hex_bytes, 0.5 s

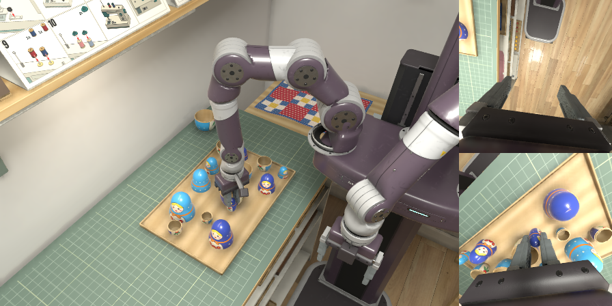R 11 964 784, 0 100 0, -85 1 -53, 22. L 256 772 445, 0 100 0, 84 0 -55, 94. Base. Camera 1071, 0 69 72, 100 0 0

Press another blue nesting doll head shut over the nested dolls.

652B308587FE8106A9D497FD7FB801800800800000800800800
